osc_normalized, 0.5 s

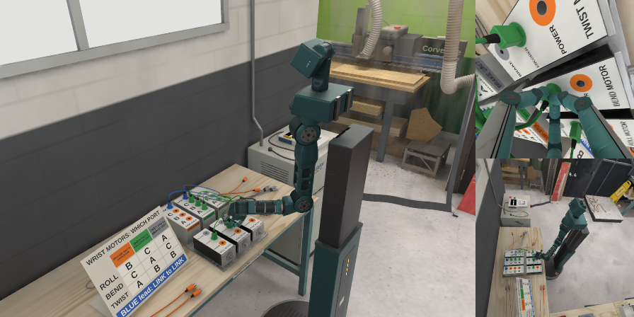R 381 116 108, 42 -3 -91, -42 88 -22, 10, tips 0 -19 152, -1 -1 149, -16 10 152. Base. Camera -559 1183 1252, 56 -67 -48, -78 -63 -2

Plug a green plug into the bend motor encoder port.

[0.000, 0.000, 0.000, 0.000, 0.000, 0.000, 0.80, 0.000, -0.164, 0.074, 0.135, 0.074, 0.099, -0.196, 0.119, 0.117, 0.000, 0.000, 0.000]
